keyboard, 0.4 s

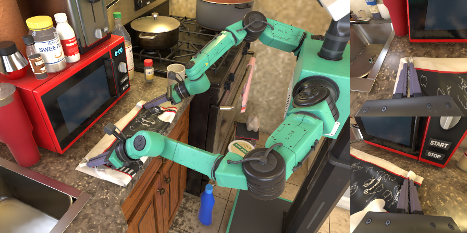R -108 605 831, -89 47 -2, -2 0 100, 2. L -256 603 529, -81 55 20, 24 0 97, 4. Camera 622, 0 62 78, 100 0 0

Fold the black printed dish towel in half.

R> a10 f1 w4 x2 L> a9 f1 w4
